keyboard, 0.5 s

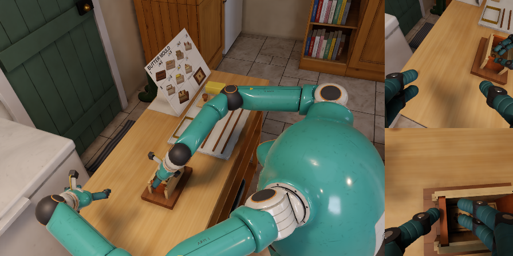R -201 932 704, -45 85 26, 43 -4 90, 23, tips 0 -20 145, 12 19 147, -12 19 147. L -379 797 564, 4 70 71, 100 0 -7, 81, tips 0 49 145, 12 -49 147, -12 -49 147. Base. Camera 1855, -5 69 72, 100 7 0

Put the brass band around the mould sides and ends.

R> d29 r17 w105 i3 q1 j5 z79 thumb 0 -43 0 index 0 42 0 middle 0 42 0
